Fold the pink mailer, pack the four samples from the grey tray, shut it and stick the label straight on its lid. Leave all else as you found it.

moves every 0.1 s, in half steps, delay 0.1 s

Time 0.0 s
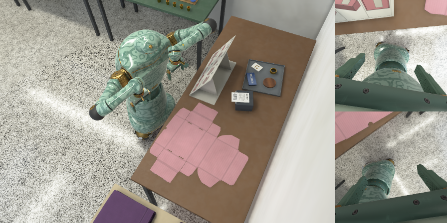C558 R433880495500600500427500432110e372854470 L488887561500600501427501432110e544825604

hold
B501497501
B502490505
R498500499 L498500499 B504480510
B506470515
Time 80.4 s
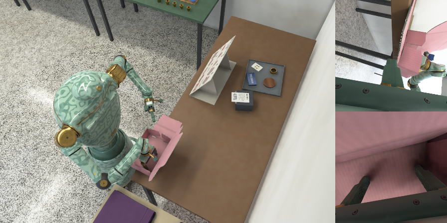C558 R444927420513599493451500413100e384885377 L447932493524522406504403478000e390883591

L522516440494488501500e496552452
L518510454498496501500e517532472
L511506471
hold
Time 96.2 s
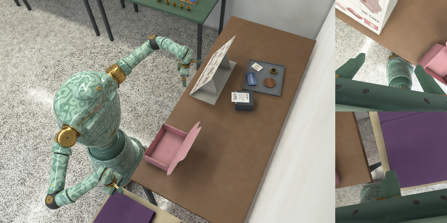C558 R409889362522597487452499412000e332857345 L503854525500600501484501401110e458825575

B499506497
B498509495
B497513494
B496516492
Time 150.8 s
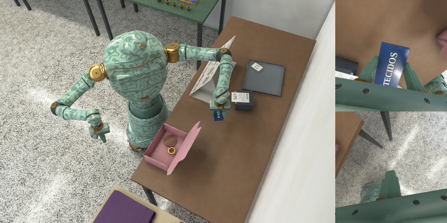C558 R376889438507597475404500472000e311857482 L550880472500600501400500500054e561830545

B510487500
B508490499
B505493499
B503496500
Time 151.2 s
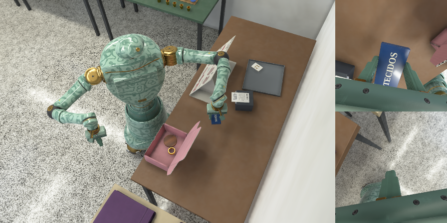C558 R372889433507597475404500472000e306857476 L546880467500600501400500500054e556830539

hold
hold
hold
hold
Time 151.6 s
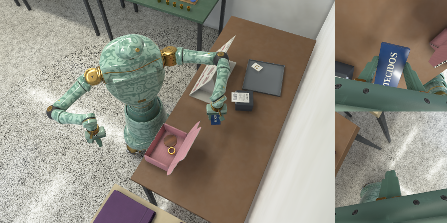C558 R372889433507597475404499472000e306857475 L545880467500600501400500500054e556830538

L469498534500506500500
L439498566500510500500
L428498583500512500500
L425500583502512501500
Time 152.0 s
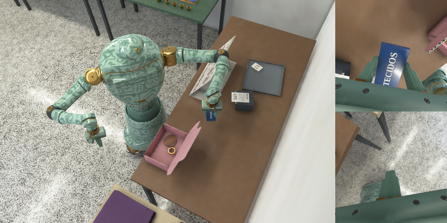C558 R372889433507597475404499472000e306857475 L537880475501600500400501505054e557830543

L423500579502514501500
L418502572502514501500
L410508548502514501500
L403514515502512501500
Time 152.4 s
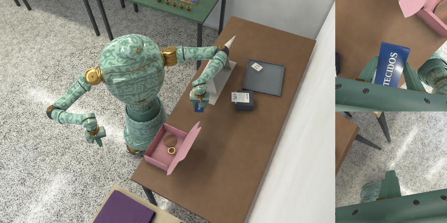C558 R372889433507597475404499472000e306857475 L521881491501600499401501514054e558832552

L404520477502512501500
L412524449502514501500
L418526433502514501500
L420526430499514502500
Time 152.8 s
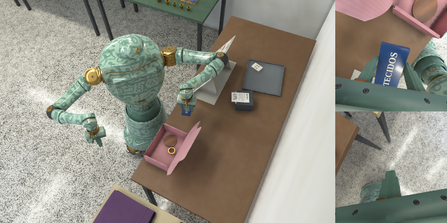C558 R372889433506597475404499472000e306857475 L502885485501600501403501524054e555829536

L421526429499514502500
L421524429499512502500
L420526430497512500500
L420526430497514500500
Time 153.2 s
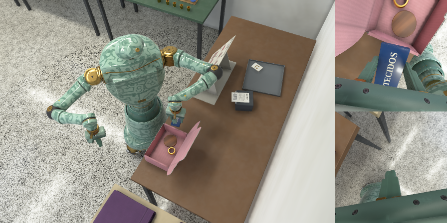C558 R372889433506597475404499472000e306857475 L486891470501600502405501532054e545830514

L424526426497514503500
L428524421497512503500
L435522416497512500500
L436522412497514500500
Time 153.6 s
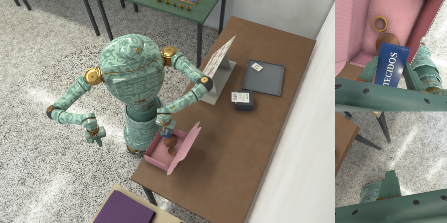C558 R372889433506597475404499472000e306857475 L470897454501600501409500541054e530834497

L441520409497512500500
L445518410497510500500
L458516426497506500500
L470512449
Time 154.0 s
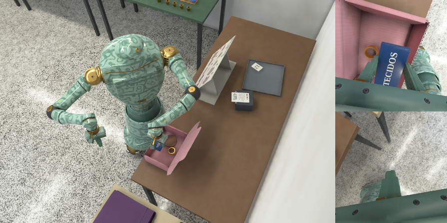C558 R372889433506597475404499472000e306857475 L458901435501600502412500548054e512839486

L485504472
hold
hold
L499500502
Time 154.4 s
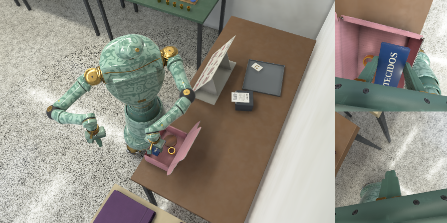C558 R372889433507597475404499472000e306857475 L456902430501600500413501549054e504841483

hold
hold
L499538502
L499578502
L499592502
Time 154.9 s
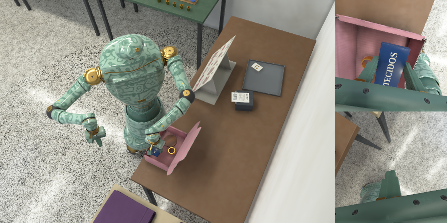C558 R372889433507597475404499472000e306857475 L455908430501600501413500549054e504843483

L500582500
L500562500
L499542502
L499526502
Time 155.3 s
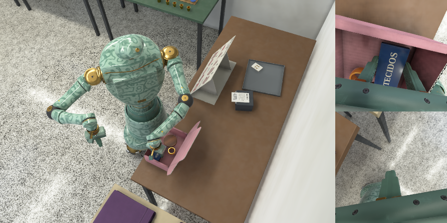C558 R372889433507597475404499472000e306857475 L455923430501600501413500549054e501854484

L502514501
L502506501
L500502500500500500514
L500500500500500500509
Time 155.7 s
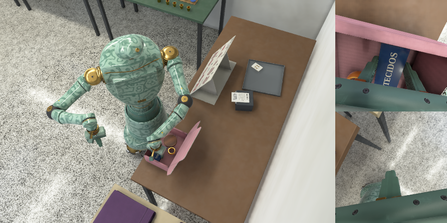C558 R372889433507597475404499472000e306857475 L455926430501600500413501549054e501856484

hold
hold
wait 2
L500476500
L500448500
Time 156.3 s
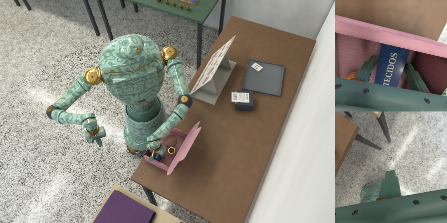C558 R372889433507597475404499472000e306857475 L455926430501600500413500549063e501855484

L502418501
L502402504
L508394512e526428501
L518396523
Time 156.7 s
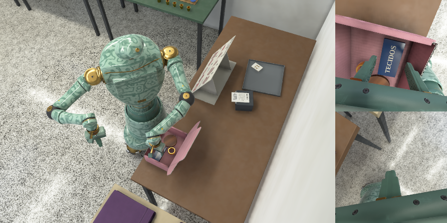C558 R372889433507597475404499472000e306857475 L456911430501600500413501549063e504848483

L538412542502498501500
L554434561502494501500
L566454574501484498500
L571466580501476498505
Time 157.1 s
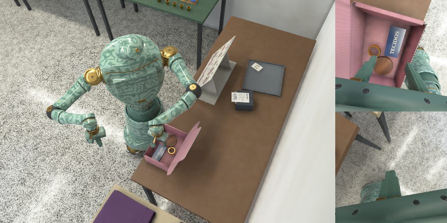C558 R372889433507597475404500472000e306857475 L463893438500600499412500547063e516835488

L572470582503470500500
L574470580503468500500
L572470582503470500500
L573468585503470500500
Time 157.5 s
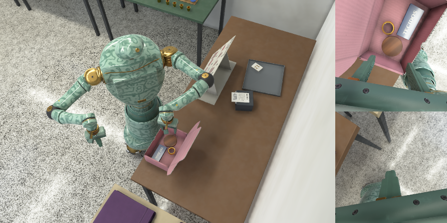C558 R372889433507597475404500472000e306857475 L480886457501600499403501526068e537826505

L572468582503468500500
L574470580503468500500
L574472580503470500500
L572470582503470500500
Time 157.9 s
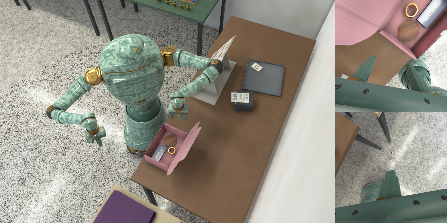C558 R372889433507597475404500472000e306857475 L493880472500600499400500506068e547822520

L572470582503470500500
L572472579503470500500
L579474571503468500500
L588478561503468500500
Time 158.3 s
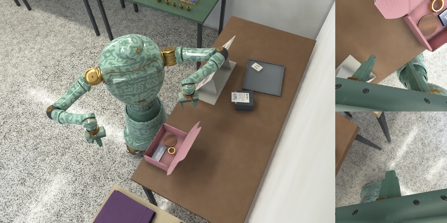C558 R372889433507597475404500472000e306857475 L509874488500600500401500485068e556823543

L599484544501470498500
L607492528501470498500
L612496513503468500500
L613498506503468500500
